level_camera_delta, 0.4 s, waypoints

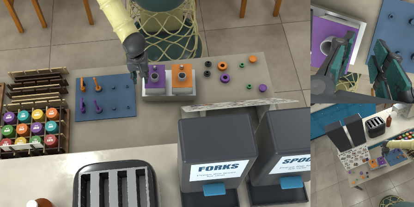R -134 1315 798, 1 100 -1, -100 1 0, 34. Camera 2289, -5 89 45, 100 5 0

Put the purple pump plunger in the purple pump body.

R363511441500500500490
